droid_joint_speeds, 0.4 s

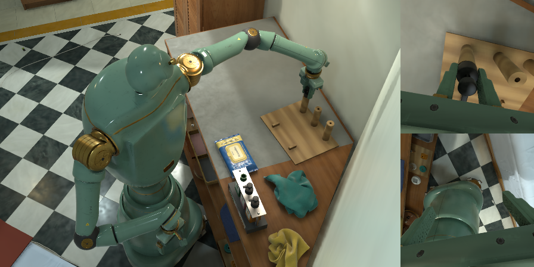R joints 19 36 -53 117 70 -115 96, 301 -170 764, 0 0 -100, 0 -100 0, 110. L joints 81 83 -93 59 123 -88 66, 367 690 931, 0 0 -100, 91 -42 0, 31. Torso joints 353. Base. Camera 873 -654 2423, -39 46 -79, 77 63 -2

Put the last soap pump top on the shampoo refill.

[0.00, 0.00, 0.00, 0.00, 0.00, 0.00, 0.00, 0.00, 0.33, 0.12, 0.27, 0.15, 0.04, -0.72, 0.37, 0.81, 0.000, 0.000, 0.000, 0.000]
